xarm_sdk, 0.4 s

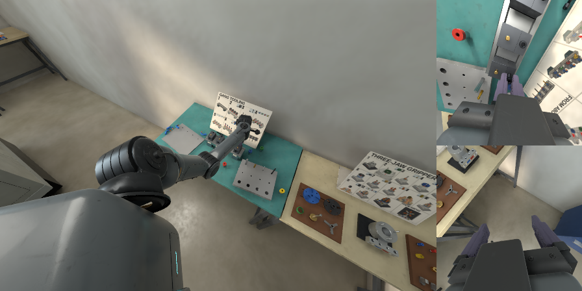R 531 -294 1105, 61 -11 -79, -4 -99 11, 94. L 462 590 992, 0 0 -100, 57 82 0, 12. Base. Head 76 56. Camera 177 69 1801, 14 55 -83, 97 -24 0
right.set_servo_cartesian([531.2, -294.2, 1104.7, 171.9, -37.4, 2.5])
right.set_gripper_position(850)
left.set_servo_cartesian([461.7, 590.1, 992.5, -179.9, 0.2, 145.3])
left.set_gripper_position(110)
base.move(0.0, 0.0, 0.0)
head.move(76.0, 55.7)

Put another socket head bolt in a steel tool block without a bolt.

right.set_servo_cartesian([531.3, -294.2, 1104.8, 171.9, -37.4, 2.5])
left.set_servo_cartesian([461.9, 590.0, 983.4, -180.0, 0.2, 145.3])
left.set_gripper_position(0)
